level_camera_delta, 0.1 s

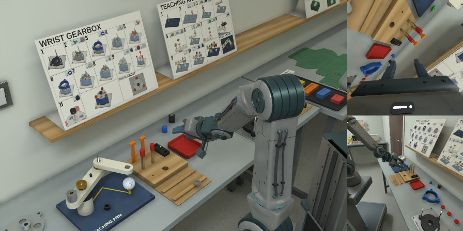R 29 795 1136, -55 56 62, -81 -54 -23, 51. Base. Camera 989, 0 54 84, 100 0 0

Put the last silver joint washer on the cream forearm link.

R521499513474548526500 B500500500
